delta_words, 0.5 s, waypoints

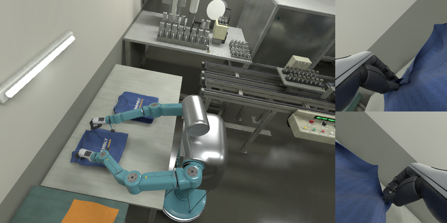R -422 1171 860, -53 85 -2, -85 -53 -2, 0, tips 15 38 125, 21 51 126, 3 47 124. L -433 1170 611, -52 85 10, 83 53 -16, 0, tips 13 -37 126, 21 -51 126, 3 -53 127. Base. Camera 1219, 9 73 68, 99 -13 0

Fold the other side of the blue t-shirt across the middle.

R left 1 down 4 near 1 tipaway 1 open 1t504530486i497479490m502493496 L left 2 down 1t506465484i497520490m502513493 B500500500
